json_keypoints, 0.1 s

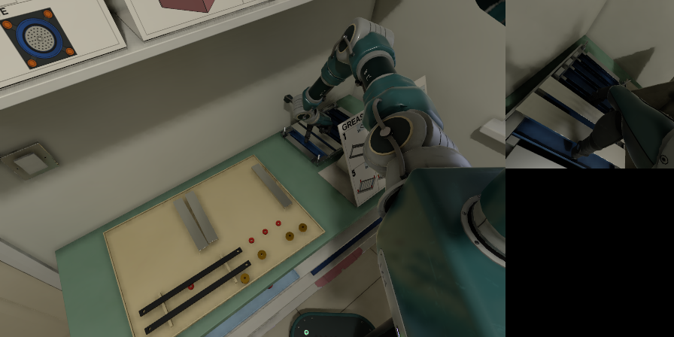R 85 -721 883, 0 0 -100, -80 -61 0, 92, tips 15 -7 125, 24 100 125, 6 100 125, -10 40 66, -22 39 59. Base. Camera 259 112 1649, 8 -65 -76, -100 -4 -7
{"arm": {"points": [85.0, -721.9, 1003.2, 129.3, -687.5, 883.3, 40.3, -755.2, 883.2], "thumb": [15.0, -6.8, 124.6], "index": [24.0, 100.2, 125.5], "middle": [6.2, 99.8, 125.1], "ring": [-9.7, 40.4, 66.0], "little": [-21.6, 39.3, 59.3]}, "base": [0.0, 0.0, 0.000]}

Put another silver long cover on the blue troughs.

{"arm": {"points": [83.3, -723.4, 1003.3, 127.5, -689.1, 883.4, 38.7, -756.7, 883.3], "thumb": [15.1, -6.7, 124.9], "index": [24.0, 100.1, 125.5], "middle": [6.1, 100.1, 125.9], "ring": [-9.8, 40.4, 65.2], "little": [-21.4, 39.3, 59.4]}}
